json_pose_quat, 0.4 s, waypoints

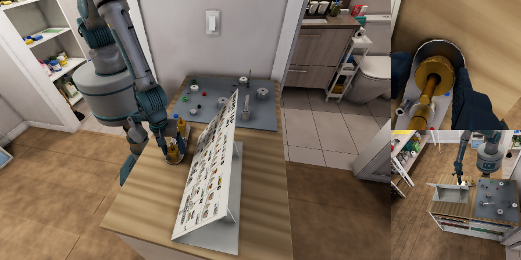R 424 -342 46, 0 1 -100, -98 -17 0, 54. Base. Camera 694 -761 615, -23 68 -70, 97 24 -8
{"arm": {"position": [0.424, -0.342, 0.046], "rotation": [0.001, -0.766, 0.643, 0.003], "gripper": 0.054}, "base": [0.000, 0.000, 0.000]}

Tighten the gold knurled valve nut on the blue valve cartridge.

{"arm": {"position": [0.427, -0.343, 0.047], "rotation": [-0.002, -0.787, 0.617, 0.003]}}
